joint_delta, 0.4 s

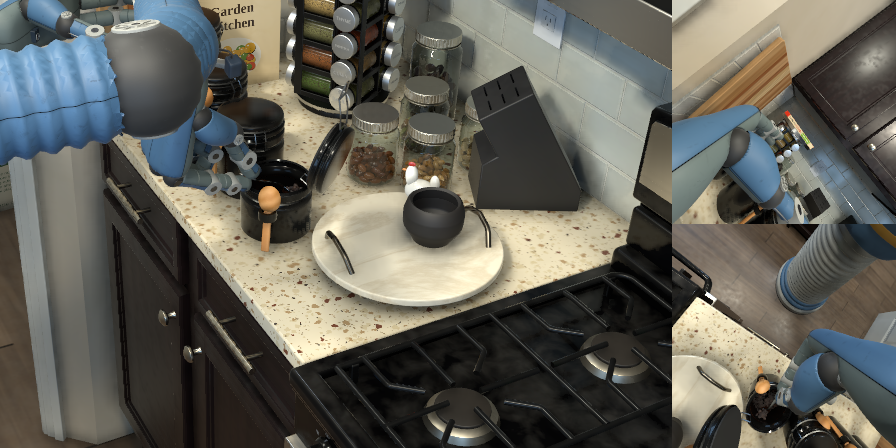R joints 97 14 75 86 88 66 72, 755 14 1030, 75 10 -65, -66 6 -75, 0, tips 26 63 198, 30 85 200, 11 72 101, -19 69 90. L joints 118 46 14 126 -37 82 52, 702 307 1175, 73 -68 -1, -68 -73 -9, 154, tips 26 17 196, 37 -167 199, 7 -168 200, -22 -169 194. Torso joints 380. Camera 128 -1282 1891, 44 71 -55, 87 -50 5

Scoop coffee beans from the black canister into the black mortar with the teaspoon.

R495544426690173424768501t504519494i503482492m500500500r500500500 L500500500500501500500500
